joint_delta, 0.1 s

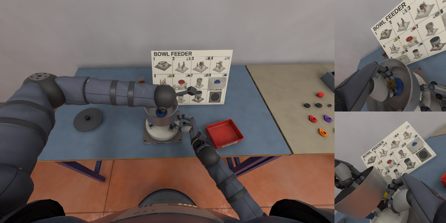R joints -13 16 -27 111 -15 -17 103, 468 -39 107, 46 84 -31, 88 -48 0, 15, tips 15 31 124, 23 60 125, 6 61 125, -10 43 56, -22 42 50. L joints 77 19 -97 107 40 -94 108, 503 25 166, 0 0 -100, -95 -30 0, 20, tips 16 -29 124, 24 -63 125, 6 -66 125, -10 -42 56, -22 -42 51. Torso joints 799. Base. Head 0 55. Camera 122 0 679, 57 0 -82, 0 -100 0

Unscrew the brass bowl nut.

R501500499500500497500485t502512496i499496498m500492496r500500500l500500500 L501505499503499506493485t500489497i499505499m500506498r500500500l501500500 B500500500
